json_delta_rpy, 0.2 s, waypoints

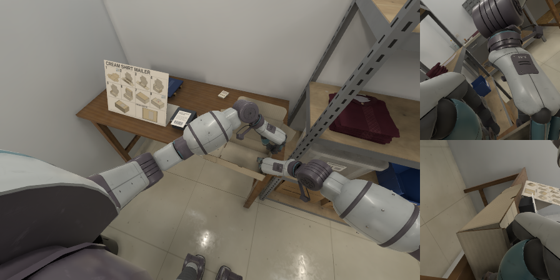R 558 -119 38, 62 1 -79, -8 100 -5, 3, tips 23 51 151, 29 76 153, 5 73 153. L 594 -107 114, 12 -21 -97, 2 98 -21, 0, tips 20 -58 151, 31 -67 154, 5 -61 153. Base. Camera 102 24 756, 56 20 -80, 33 -94 0

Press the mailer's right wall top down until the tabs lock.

{"right": {"position": {"x": 0.1, "y": 0.0, "z": 0.0}, "rotation": {"roll": -0.1, "pitch": -0.1, "yaw": 0.1}, "grip": 0.00, "thumb": {"thumb_x": 0.0, "thumb_y": 23.8, "thumb_z": -11.0}, "index": {"index_x": -0.1, "index_y": -16.0, "index_z": -6.1}, "middle": {"middle_x": 0.6, "middle_y": -9.0, "middle_z": -4.0}}, "left": {"position": {"x": -3.5, "y": 3.9, "z": -21.6}, "rotation": {"roll": 0.0, "pitch": 0.0, "yaw": -3.3}, "thumb": {"thumb_x": 4.7, "thumb_y": -22.9, "thumb_z": -11.0}, "index": {"index_x": -1.9, "index_y": 17.1, "index_z": -8.0}, "middle": {"middle_x": 0.9, "middle_y": 5.2, "middle_z": -3.0}}, "base": {"forward": 0.2, "left": 0.2, "turn_left": 0.0}}
